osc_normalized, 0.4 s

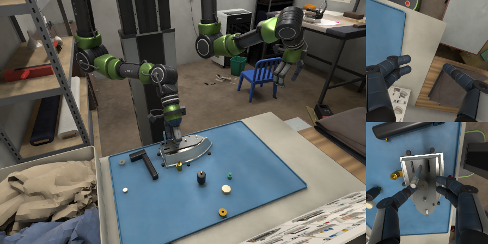R 369 -46 881, -1 0 -100, -100 1 1, 36, tips 0 -28 146, 12 26 146, -12 26 146. L 380 422 1018, 0 0 -100, -20 98 0, 60, tips 0 39 137, 12 -38 138, -12 -38 138. Base. Camera 975 -220 1419, -76 26 -59, 36 93 -4

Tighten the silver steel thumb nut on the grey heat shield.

[0.079, -0.003, -0.012, 0.000, 0.000, 0.000, 0.45, 0.000, 0.007, 0.000, 0.000, 0.000, 0.000, 0.000, 0.000, 0.000, 0.000, 0.000, 0.000, 0.000, 0.000, 0.000, 0.05, 0.000, 0.000, 0.000, 0.000, 0.000, 0.000, 0.000, 0.000, 0.000, 0.000, 0.000, 0.000]
